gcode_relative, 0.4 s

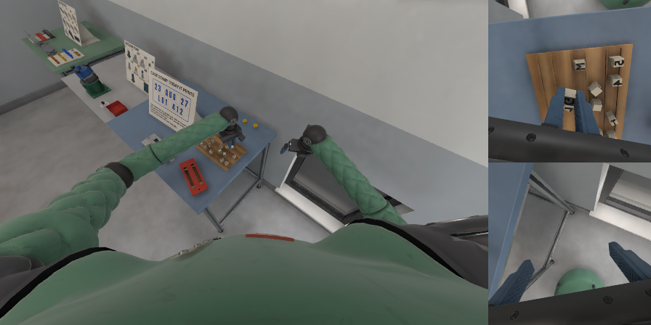R 583 -311 107, 28 8 -96, -18 -97 -14, 110. L 690 2 80, 0 0 -100, -43 90 0, 15. Base. Camera 130 -11 798, 52 -5 -85, -10 -99 0

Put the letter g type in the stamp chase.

T1 G91 G1 X0.0 Y0.6 Z0.2
T2 G91 G1 X24.6 Y99.8 Z6.6 A0.0 B-0.3 C-37.1 S9.3
